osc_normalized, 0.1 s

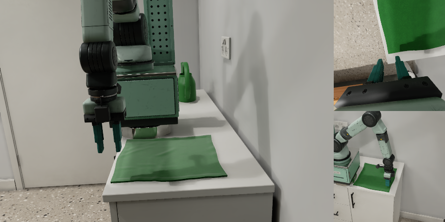R 387 -67 900, 0 0 -100, 0 100 0, 34. Camera 1075 78 1174, -96 1 -27, 2 100 -5

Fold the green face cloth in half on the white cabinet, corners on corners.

[-0.003, 0.004, -0.100, 0.000, 0.000, 0.000, 0.28]
